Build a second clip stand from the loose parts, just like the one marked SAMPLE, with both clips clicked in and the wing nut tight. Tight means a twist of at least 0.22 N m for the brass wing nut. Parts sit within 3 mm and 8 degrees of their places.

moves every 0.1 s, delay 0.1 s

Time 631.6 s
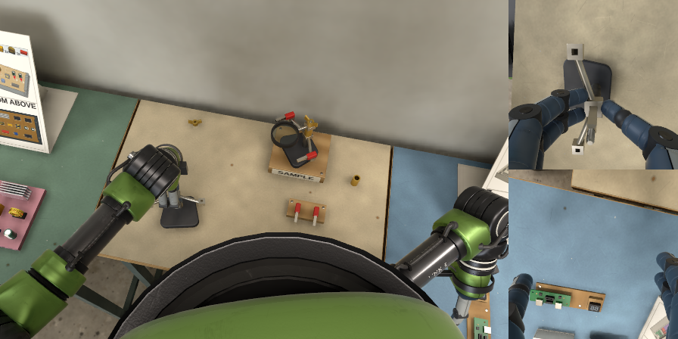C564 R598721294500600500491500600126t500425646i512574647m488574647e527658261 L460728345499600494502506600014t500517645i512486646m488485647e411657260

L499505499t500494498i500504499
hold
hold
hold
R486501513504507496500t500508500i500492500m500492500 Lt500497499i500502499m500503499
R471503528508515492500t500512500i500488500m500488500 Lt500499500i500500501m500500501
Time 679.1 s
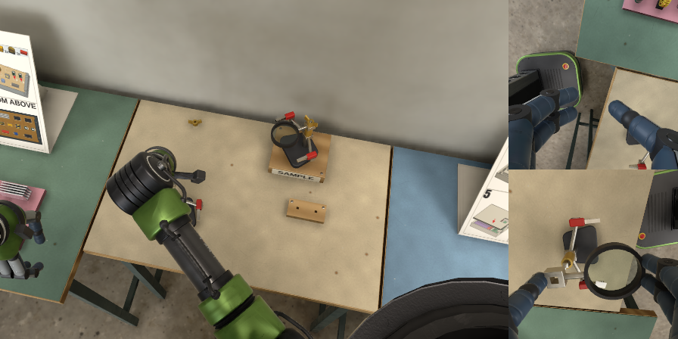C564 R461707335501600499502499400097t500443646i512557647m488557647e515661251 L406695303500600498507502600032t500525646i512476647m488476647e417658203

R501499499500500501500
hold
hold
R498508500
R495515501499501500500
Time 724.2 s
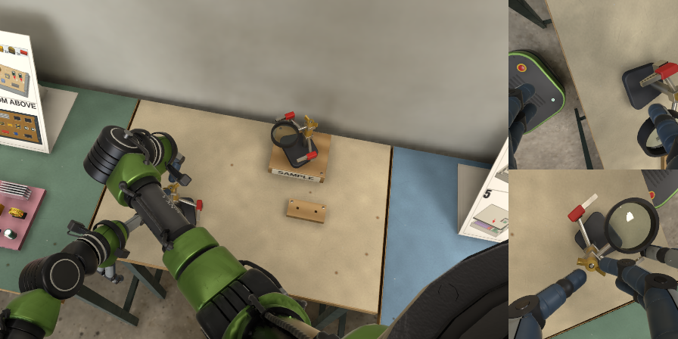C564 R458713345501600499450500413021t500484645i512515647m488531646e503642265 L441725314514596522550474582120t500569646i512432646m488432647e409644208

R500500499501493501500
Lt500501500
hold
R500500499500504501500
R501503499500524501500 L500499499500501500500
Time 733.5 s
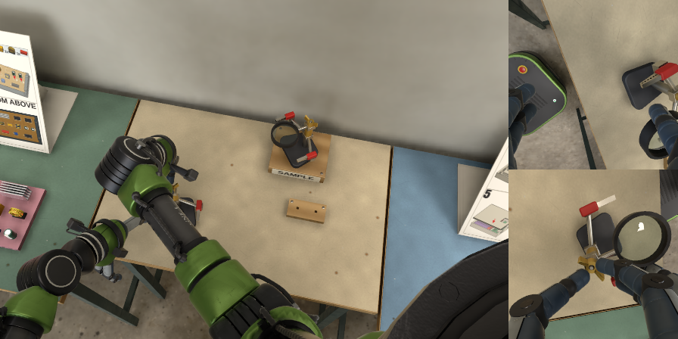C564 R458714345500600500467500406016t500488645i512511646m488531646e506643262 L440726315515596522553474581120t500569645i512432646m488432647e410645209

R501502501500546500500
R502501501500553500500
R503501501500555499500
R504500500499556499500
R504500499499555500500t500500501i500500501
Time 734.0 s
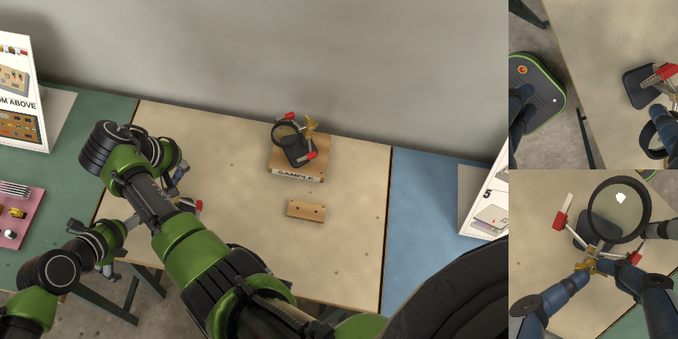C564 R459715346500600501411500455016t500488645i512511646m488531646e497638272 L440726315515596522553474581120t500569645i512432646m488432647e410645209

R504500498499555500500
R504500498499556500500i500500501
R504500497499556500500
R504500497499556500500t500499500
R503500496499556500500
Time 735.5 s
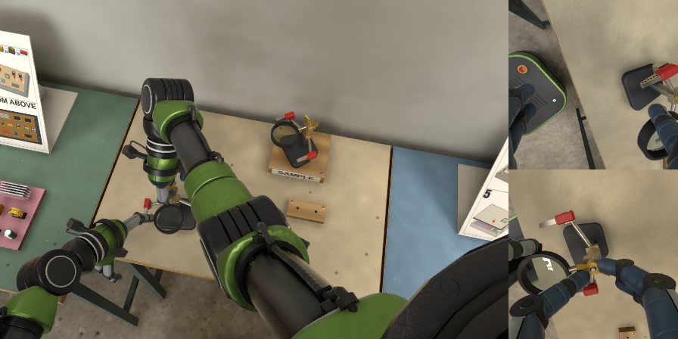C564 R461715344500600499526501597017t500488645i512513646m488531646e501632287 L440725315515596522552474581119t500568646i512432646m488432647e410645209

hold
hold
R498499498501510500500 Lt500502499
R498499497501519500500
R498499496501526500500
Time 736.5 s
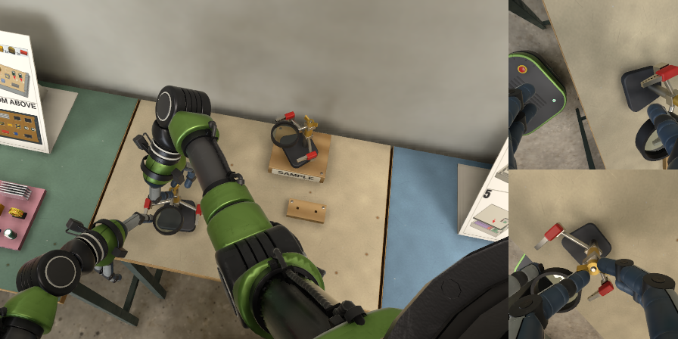C564 R461715342500600499568500574017t500488645i512513647m488531646e506637280 L440725315515596522552474581119t500568646i512432646m488432647e410645209

R497499500501529501500i500494500
R497499500501527500500 Lt500504499
R497499500501519500500
Lt500505499
hold
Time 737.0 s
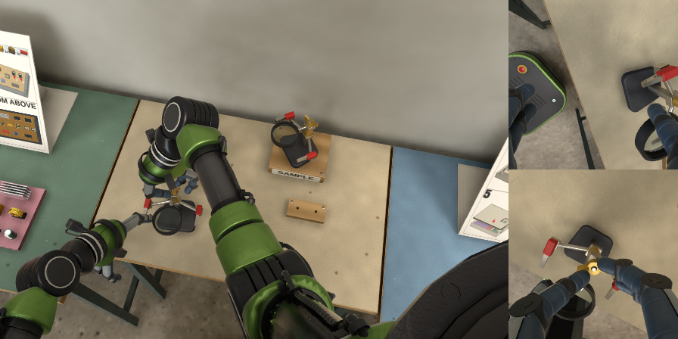C564 R461715342500600499589500545017t500488645i512513648m488531646e509640273 L440725315514596522552473581119t500568646i512432646m488432647e410645209

R498500501501502501500
Lt500505498
hold
R499500501500499500500i500496499 Lt500506498
R499500501500486500500t500499500i500498500 Lt500506498
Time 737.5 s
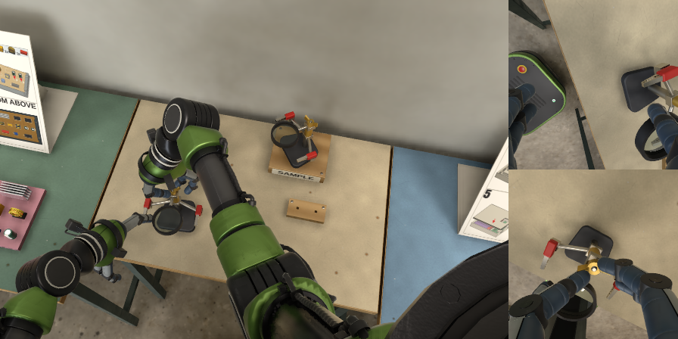C564 R461715342500600500590500544017t500488645i512513648m488531646e510641272 L440725315514596522552473581119t500568646i512432646m488432647e410645209

R500497501501473500500i500501500m500501500
R500483501501475501500t500498500i500502500m500503500 L499499500
R503467503t500496500i500503499m500504500 L495497499t500505498
R514458510500495500500t500495500i500504499m500505500 L485486491
R527460515t500484500i500517499m500512500 L476474481t500498500
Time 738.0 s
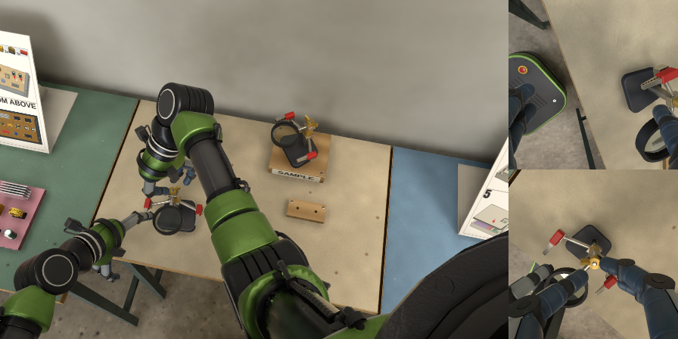C564 R461709343499600500575501566022t500485645i512516648m488534646e508639276 L439725315515596522552474581124t500574644i512432646m488432647e410645209

R534469519t500477501i500522499m500519500 L471466475t500496501
R533479519i500519499m500514500 L472468476t500496501
R522489513t500488500m500505500 L481478484
R511495507m500498500
Ri500501500m500495500
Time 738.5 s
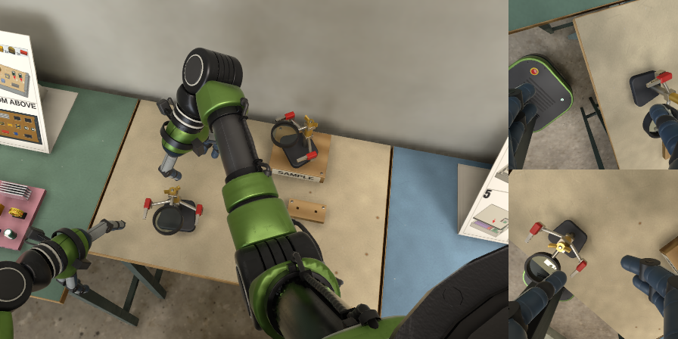C564 R473698350499600500575501566064t500463646i512537647m488550647e511638279 L428714307515596522553473581121t500570645i512432646m488432647e415641197

Rm500493500
Rm500493500
Rm500493500
Rm500495500
hold
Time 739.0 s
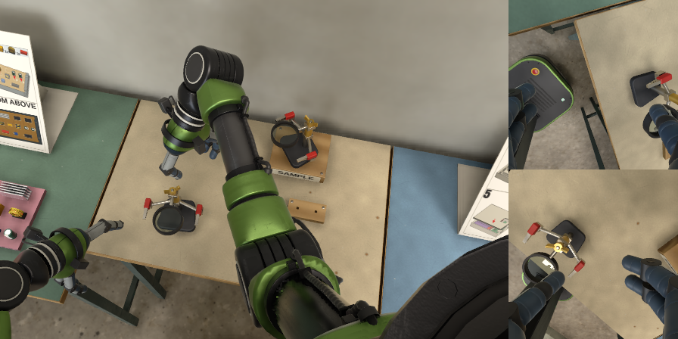C564 R473698350500600500575500566061t500461645i512538647m488540647e511638279 L428713306515596522553474581121t500570645i512432646m488432647e415641197

R500500498
hold
hold
R500499499
hold
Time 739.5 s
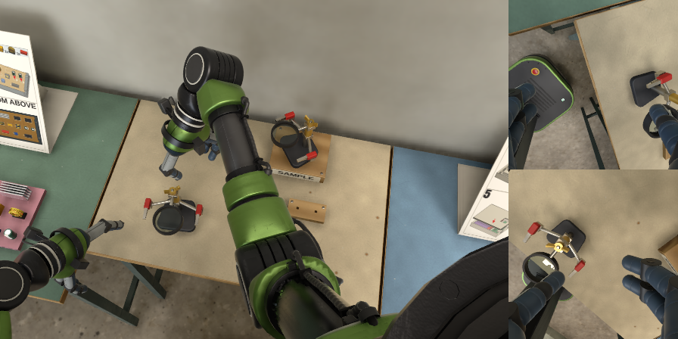C564 R473698350500600500575500566061t500461645i512538647m488539647e511638279 L428713306515596522553474581121t500570645i512432646m488432647e415641197

hold
hold
hold
hold
hold
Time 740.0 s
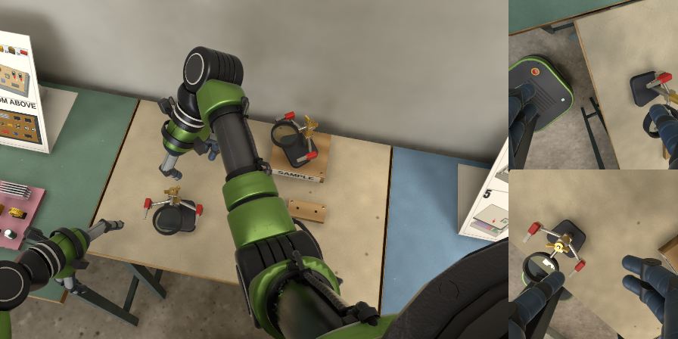C564 R473698350500600500575500566061t500461645i512538647m488539647e511638279 L428713306515596522553474581121t500570645i512432646m488432647e415641197

done
